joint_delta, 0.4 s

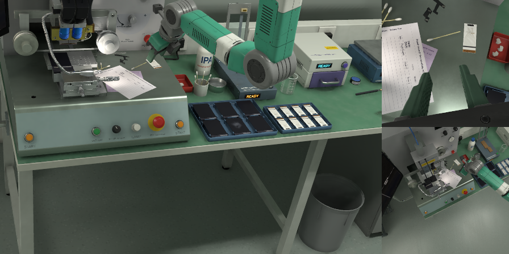R joints -69 -11 49 101 1 -64 -8, 449 87 89, 50 8 -86, 46 -87 18, 39. Torso joints 435. Camera -1091 652 951, 75 -35 -56, -33 -93 14

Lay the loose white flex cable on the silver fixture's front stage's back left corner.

R597649614347531583414500
